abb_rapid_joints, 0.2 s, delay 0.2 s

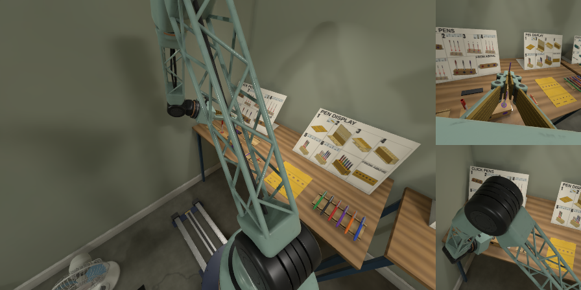R joints 8 34 123 -69 73 157, 542 -377 232, -32 -85 -41, -93 36 -1, 2. Torso joints 7. Camera 45 157 684, 58 -47 -67, -63 -78 0
MoveAbsJ [8.1,34.4,122.8,-69.0,72.7,157.0], vmax, fine, tool0;
g_MoveTo 1.6;
Set_torso [7.4];

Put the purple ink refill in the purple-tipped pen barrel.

MoveAbsJ [7.7,35.9,122.2,-68.5,74.6,157.9], vmax, fine, tool0;
g_MoveTo 0.0;
